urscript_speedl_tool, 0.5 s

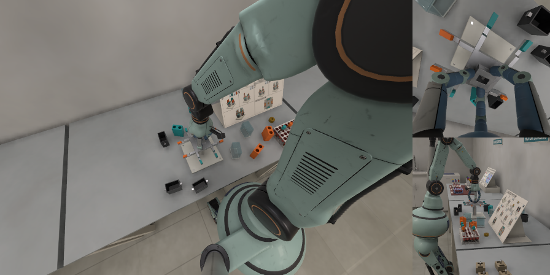R -23 526 290, -2 100 -1, -91 -3 -42, 34, tips 0 -21 144, 24 13 145, -24 12 145. Base. Camera 665, 0 87 50, 100 0 0

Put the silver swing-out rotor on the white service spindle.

speedl(in_tool([0.000, 0.000, 0.025, 0.00, 0.00, 0.00]), a=5)
rq_move(221)
set_thumb([0.000, 0.000, 0.000])
set_index([0.002, 0.000, 0.000])
set_middle([0.000, 0.000, 0.000])
set_base([0.000, 0.000, 0.000])
